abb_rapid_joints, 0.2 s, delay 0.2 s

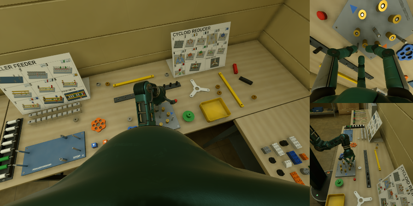R joints -3 10 108 -37 -95 -124, 466 -45 86, 5 0 -100, -45 89 -3, 25, tips 0 -21 152, 18 10 152, -18 10 153. Torso joints 716. Base. Camera 94 -5 792, 48 -4 -88, -8 -100 0
MoveAbsJ [-3.2,10.5,108.0,-36.6,-95.4,-124.0], vmax, fine, tool0;
g_MoveTo 25.2;
Set_thumb [0.0,-21.0,152.4];
Set_index [18.1,10.4,152.4];
Set_middle [-18.0,10.4,152.7];
Set_torso [715.6];
Set_base [0.0,0.0,0.0];

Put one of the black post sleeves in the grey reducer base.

MoveAbsJ [-1.2,22.0,96.1,-43.7,-104.3,-90.5], vmax, fine, tool0;
g_MoveTo 27.1;
Set_thumb [0.0,-21.2,152.7];
Set_index [18.2,10.8,152.3];
Set_middle [-18.7,11.2,152.7];
